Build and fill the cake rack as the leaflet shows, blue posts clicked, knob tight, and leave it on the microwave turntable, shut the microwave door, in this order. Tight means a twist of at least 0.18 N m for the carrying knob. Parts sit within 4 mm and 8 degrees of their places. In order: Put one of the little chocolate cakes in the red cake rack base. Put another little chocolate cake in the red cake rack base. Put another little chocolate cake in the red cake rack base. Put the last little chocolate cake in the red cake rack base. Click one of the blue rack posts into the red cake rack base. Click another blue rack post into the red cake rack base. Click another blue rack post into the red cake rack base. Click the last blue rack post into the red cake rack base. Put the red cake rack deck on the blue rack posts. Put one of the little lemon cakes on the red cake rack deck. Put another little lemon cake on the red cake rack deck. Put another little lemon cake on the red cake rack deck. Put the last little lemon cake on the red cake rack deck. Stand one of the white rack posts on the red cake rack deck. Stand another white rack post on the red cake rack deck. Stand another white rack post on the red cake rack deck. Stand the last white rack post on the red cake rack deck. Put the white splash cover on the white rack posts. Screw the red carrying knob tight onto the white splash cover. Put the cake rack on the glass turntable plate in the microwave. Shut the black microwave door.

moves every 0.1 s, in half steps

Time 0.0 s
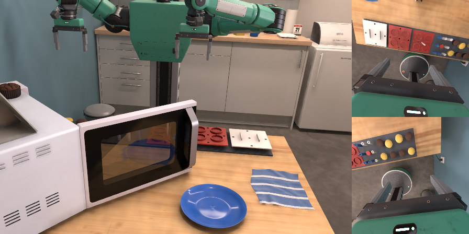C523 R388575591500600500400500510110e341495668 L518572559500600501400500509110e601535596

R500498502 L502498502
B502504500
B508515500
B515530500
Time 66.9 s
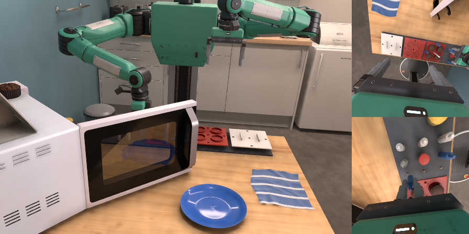C523 R468642544500600499509501600017e390564590 L546572541500600501400500509110e630535578

R548500562
R540510553
R525508533
R511502518
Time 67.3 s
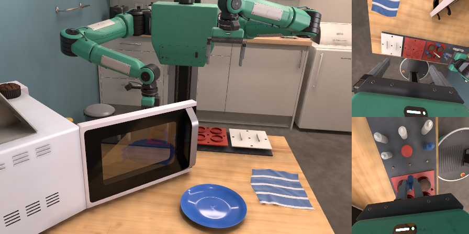C523 R476642554500600500509500600017e392565588 L546572541500600501400500509110e630535578

R504500508
R500498502
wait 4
R500500502
R504504500
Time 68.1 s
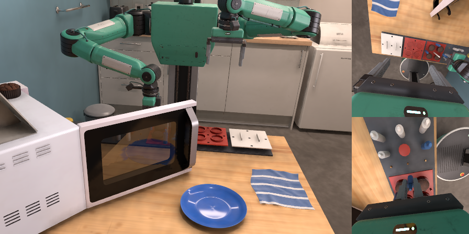C523 R477643555500600500509500600017e392566588 L546572541500600501400500509110e630535578

R506506500
R506506500
R504506502
R502508502
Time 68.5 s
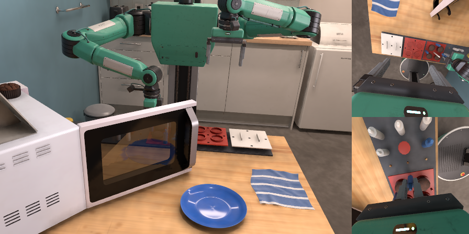C523 R478644555500600500509500600017e394567588 L546572541500600501400500509110e630535578

R500508502
R500510502
R500510502
R500510502
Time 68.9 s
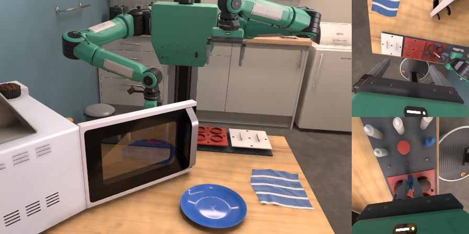C523 R478647555500600500509500600017e394568588 L546572542500600501400500509110e630535578

R500508502
R500508502
R500508500e502498498
R500510500
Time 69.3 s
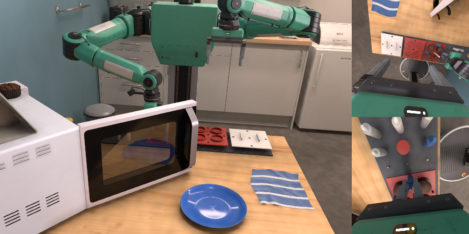C523 R478648555500600500509500600017e394568587 L546572542500600501400500509110e630535578

R500514500
R498518502
R498522502
R498524500
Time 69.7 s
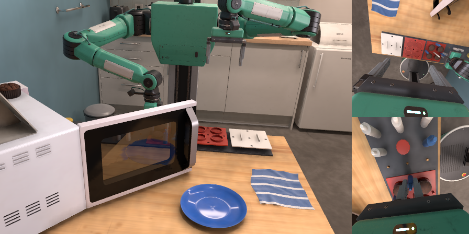C523 R478649555500600500509500600017e395568587 L546572542500600501400500509110e630535578

R500500500
hold
hold
hold
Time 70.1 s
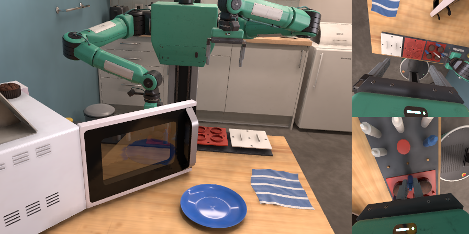C523 R478649554500600500509500600017e395568587 L546572541500600501400500509110e630535578

hold
hold
R498494502
R498492502
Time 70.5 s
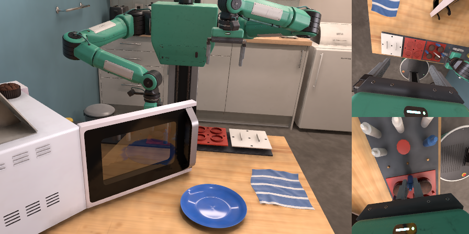C523 R478649554500600500509500600017e395568587 L546572541500600501400500509110e630535578

R500492502
hold
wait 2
R500498502
R500502502500500498510
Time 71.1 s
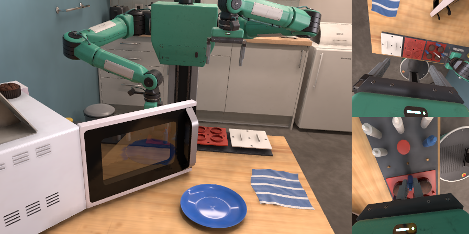C523 R478648555499600500509500600017e395568587 L546572541500600501400500509110e630535578

hold
hold
hold
R498496502
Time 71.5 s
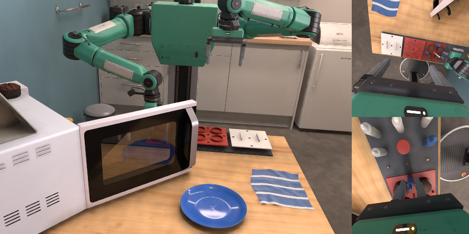C523 R478648555500600500509500600027e395568587 L546572541500600501400500509110e630535578

R498484502
R498468502
R492446508498500500503
R483432517
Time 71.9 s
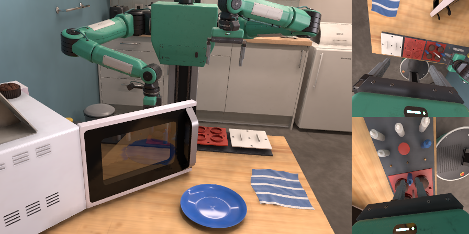C523 R477640555500600499509501600030e393565588 L546572541500600501400500509110e630535578

R457448536500498500500
R434480554
R422498559
R428500557500500498500e432490562
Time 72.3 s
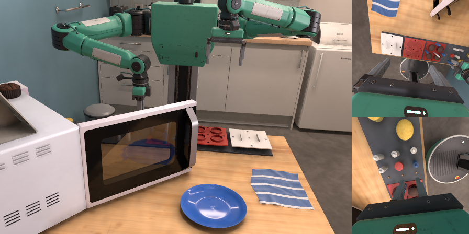C523 R463636566500600499508501600030e380561598 L546572542500600501400500509110e630535578

R448500544
R467500527
R485502515
hold
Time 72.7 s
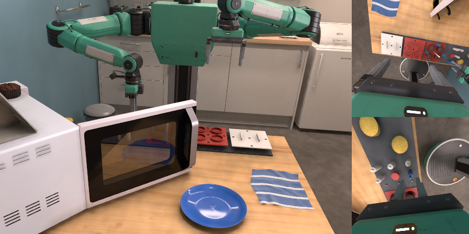C523 R457636571501600499508501600030e373560606 L546572541500600501400500509110e630534578

hold
R500498502
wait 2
R500508502
R500520502
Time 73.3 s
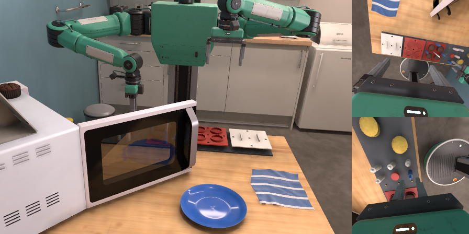C523 R457637571501600499508501600030e373560606 L546572542500600501400500509110e630534578

R500530502
R500534500
R500538500502500502500
R500536502
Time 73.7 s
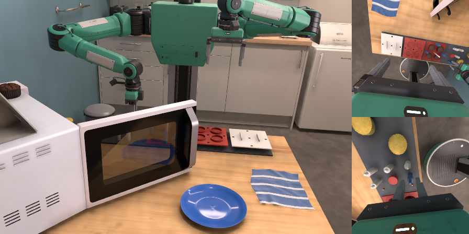C523 R457644571500600500508500600030e374564605 L546572542500600501400500509110e630534578

R502530502
R500524502
R500512502
R500504502
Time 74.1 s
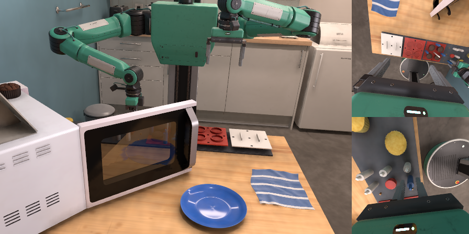C523 R457650571500600501508499600030e375567604 L546572541500600501400500509110e630534578

hold
R500498502500500500470
hold
hold
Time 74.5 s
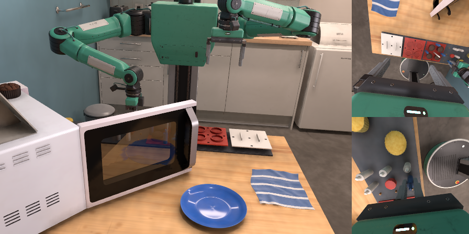C523 R457650571500600501508499600017e375567604 L546572541500600501400500509110e630534578

hold
R500496502
R500484502
R504470502
R520452501
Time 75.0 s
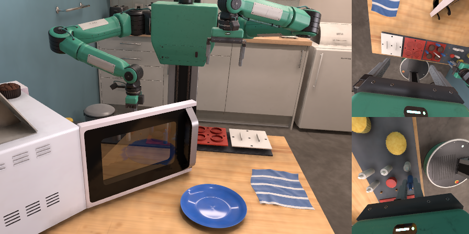C523 R457647571500600500508500600017e374566605 L546572541500600501400500509110e630534578

R540442501e521474471
R568456500e550484448
R592480501e570504435
R602494500e582514433
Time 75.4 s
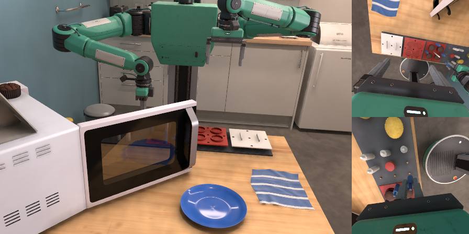C523 R471638571500600501508499600017e384563595 L546572542501600501400500509110e630535578

R600498502e584514439
R596502503e586512445
R586508501
R558518502
